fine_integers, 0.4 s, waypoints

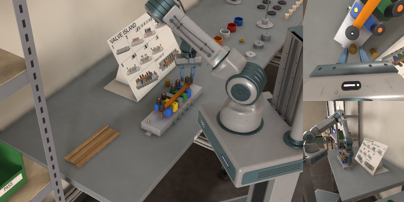R 89 -440 64, 0 0 -100, 99 -15 0, 33. Base. Camera 692 1003 1148, -23 -75 -62, -96 29 0
8936,-43997,6371,23801,20458,-23,3297,0,0,0

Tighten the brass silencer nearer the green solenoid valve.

8954,-43882,6371,22485,21897,-23,3783,0,-1,-2
